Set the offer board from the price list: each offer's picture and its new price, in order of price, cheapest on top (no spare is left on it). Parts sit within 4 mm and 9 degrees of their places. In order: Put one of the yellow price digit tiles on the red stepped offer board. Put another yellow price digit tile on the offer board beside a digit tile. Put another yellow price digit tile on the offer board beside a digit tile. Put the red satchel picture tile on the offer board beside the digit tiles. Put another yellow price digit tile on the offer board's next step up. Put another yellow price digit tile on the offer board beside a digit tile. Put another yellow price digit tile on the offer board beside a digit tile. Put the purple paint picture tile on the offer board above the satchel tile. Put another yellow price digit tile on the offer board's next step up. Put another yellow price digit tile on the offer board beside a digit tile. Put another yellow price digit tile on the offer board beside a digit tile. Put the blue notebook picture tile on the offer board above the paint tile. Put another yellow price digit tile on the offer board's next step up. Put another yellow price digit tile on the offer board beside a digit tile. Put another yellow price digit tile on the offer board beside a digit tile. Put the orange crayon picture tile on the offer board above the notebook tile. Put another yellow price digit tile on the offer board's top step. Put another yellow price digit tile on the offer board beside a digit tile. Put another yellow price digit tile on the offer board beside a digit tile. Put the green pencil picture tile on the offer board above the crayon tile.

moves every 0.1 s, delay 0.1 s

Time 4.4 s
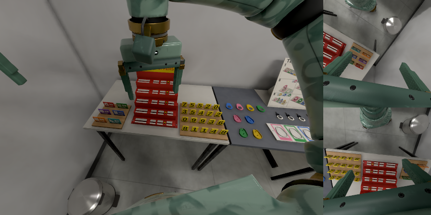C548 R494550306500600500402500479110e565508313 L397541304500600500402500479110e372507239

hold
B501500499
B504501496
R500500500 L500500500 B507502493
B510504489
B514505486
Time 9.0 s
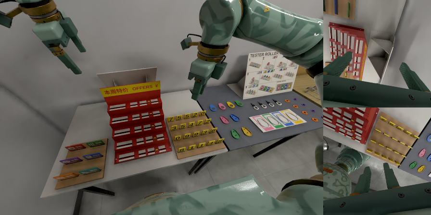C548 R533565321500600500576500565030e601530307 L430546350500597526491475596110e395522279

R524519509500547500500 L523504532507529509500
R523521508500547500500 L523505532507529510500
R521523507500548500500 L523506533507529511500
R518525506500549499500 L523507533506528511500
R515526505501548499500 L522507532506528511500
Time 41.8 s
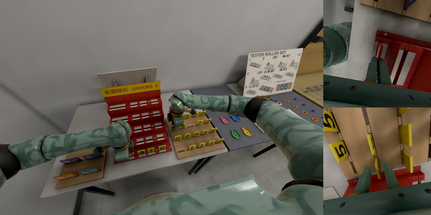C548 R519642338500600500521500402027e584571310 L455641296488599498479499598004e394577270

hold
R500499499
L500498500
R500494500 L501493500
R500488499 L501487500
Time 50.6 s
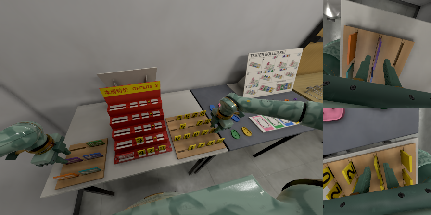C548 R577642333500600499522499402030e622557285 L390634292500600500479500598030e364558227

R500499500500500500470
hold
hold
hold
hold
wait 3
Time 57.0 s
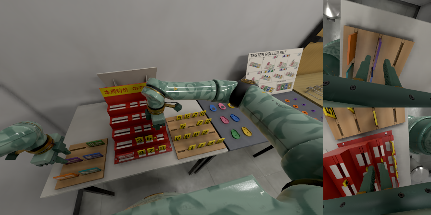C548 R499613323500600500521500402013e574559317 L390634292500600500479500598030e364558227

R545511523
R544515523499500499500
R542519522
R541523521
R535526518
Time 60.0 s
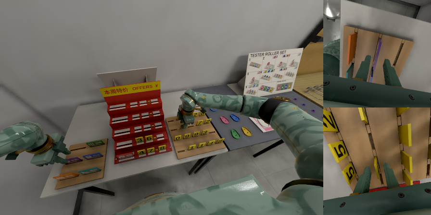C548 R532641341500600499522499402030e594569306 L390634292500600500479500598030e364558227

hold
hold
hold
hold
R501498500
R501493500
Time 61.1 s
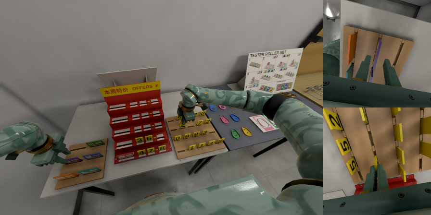C548 R530629339500600500521500402004e595563308 L390634292500600500479500598030e364558227

R466465473500500499500
R461471471
R457482470
R456492472
R460505478
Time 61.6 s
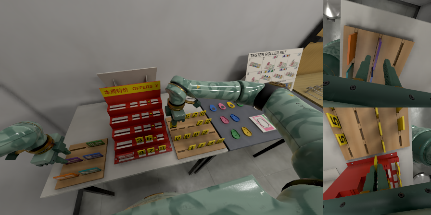C548 R512615325501600500521500402004e583560314 L390634292500600500479500598030e364558227

R467516483
R481519490
R492515495e493507499
R498508499
hold
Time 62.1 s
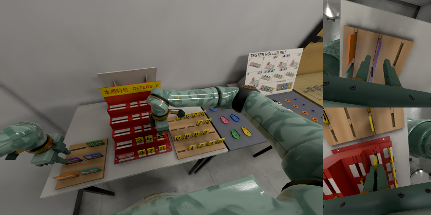C548 R498621318501600500521500402004e570565316 L390634292500600500479500598030e364558227

hold
hold
R501504500501500501500 L500508499
R501508500 L500516499
R500511500 L501518499
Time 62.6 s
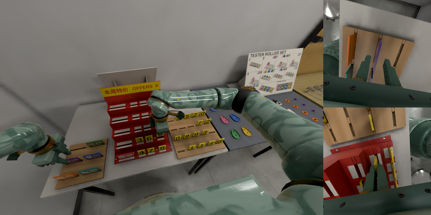C548 R498624318500600501521501402004e570566316 L390638292500600500479500598030e364559228

R500510500 L500514499
R500508499500500501500 L500509499
R500507499 L500505500
hold
R500501500
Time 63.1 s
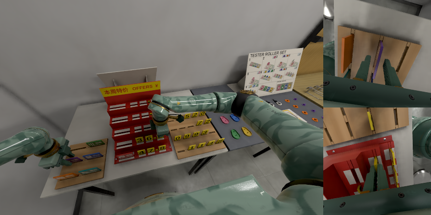C548 R498628318499600501521501402004e570569315 L390642292500600500479500598030e365561228

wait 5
R501501500
hold
hold
R500501500500500500515 L501499500500500500470
R500501500500500500509
hold
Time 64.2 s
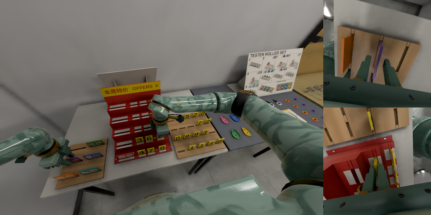C548 R498628318499600501521501402019e571569315 L390642292500600500479500598015e365561228

L500500499
hold
R500499500500500500504
hold
hold
R501497499 L500497500
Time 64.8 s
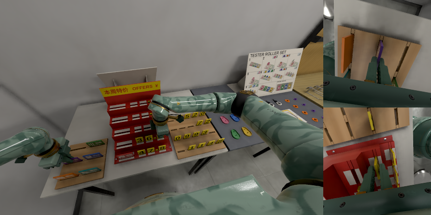C548 R498628318499600501521501402013e571569315 L390642291500600500479500598004e365561228

R501491499 L500492500
R501483501 L501483500
R503475502 L502474500
R511472508 L508466502
R522473517 L517460504
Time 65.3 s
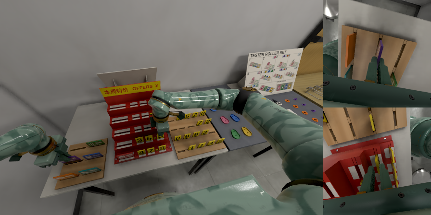C548 R499620319499600501521501402013e573563316 L390634292500600500479500598004e364557227

R533479525500500499517 L528461507
R540487530 L538468510
R542494533 L544476512
R543500534 L547482513500500499500
R542505533 L548486513
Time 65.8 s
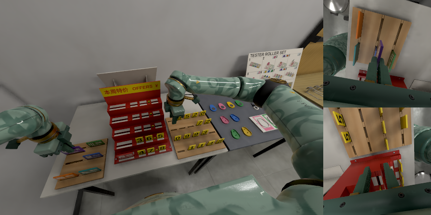C548 R518612334500600501521501402030e590556313 L408616296500600500479500598004e366557239

R542508533 L549488512
R543512533500500500500 L551491512
R542514533 L551495513
R541517532500500499500 L550501513
R539521531 L548508512
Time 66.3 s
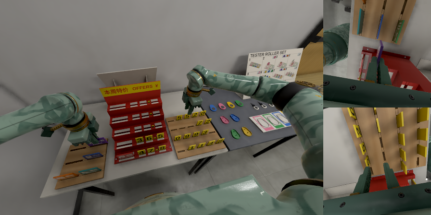C548 R541618352499600500522500402030e599556307 L435612303500600500479500598004e378559262

R534525527 L542515510
R528527522 L534521508
R519525514 L522521505
R509520507 L510517502
R501512502 L502511500
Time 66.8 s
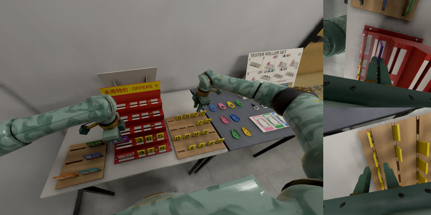C548 R556632363500600499521499402030e598561306 L453621307500600500479500598004e389566272

L500505499
R500501499500500500500
hold
hold
hold
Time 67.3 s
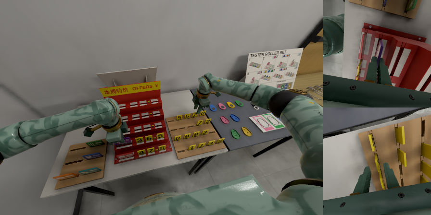C548 R556634363500600499522499402030e598562307 L453623307500600500479500598004e389567271

L499499499500499500500
R499498499 L499499499
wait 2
L500500500
hold
R500501500
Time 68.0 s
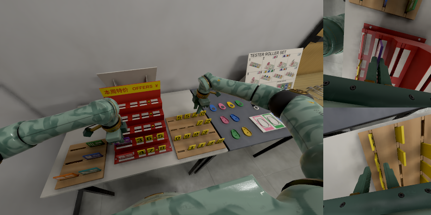C548 R556633363500600500522500402030e598562307 L453623307500600500478500598004e389567271

R500507500 L500504499
R500514499501500500500 L501508499500501501500
R500516499 L501510499
R500513500 L500510500
R500508500 L500509500
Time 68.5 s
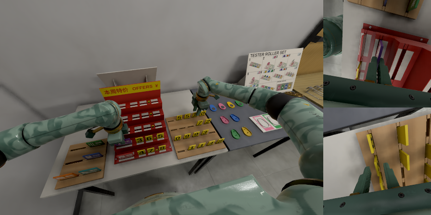C548 R556639363500600500522500402030e597564306 L453627307499600500479500598004e390569271

R500505499 L500507499
hold
R500500500
hold
hold
R500500500500500500470 L500501500500500500514
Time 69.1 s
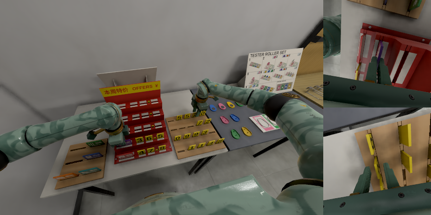C548 R556641363500600500522500402030e596565306 L453629307500600500479500598004e390570271

L500501500500500500509
hold
L500500499
R500498499
R500493499 L500497499
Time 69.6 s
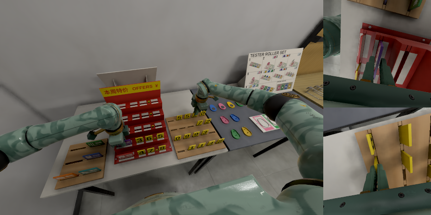C548 R556641363500600500522500402004e596565306 L453629307500600500479500598013e391571270

R500486500 L500495500
R499474499 L500491500
R496463496 L499487500
R488456491 L498483499
R478455486 L497481498
